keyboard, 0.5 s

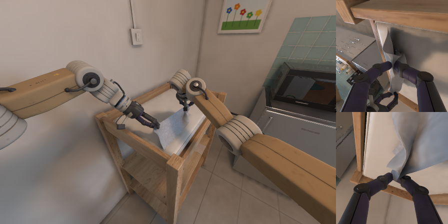R 120 320 563, 31 77 56, -95 21 24, 0, tips 0 -5 146, 0 7 148. L -53 319 368, 68 73 6, -64 55 54, 0, tips 0 8 145, 0 -7 146. Head -10 33. Camera 1305, 0 55 84, 100 0 0

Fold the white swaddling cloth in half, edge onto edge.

R> a32 f35 w25 i2 q1 j6 thumb 0 7 -5 index 0 -9 -9 L> a32 f34 w26 k1 l1
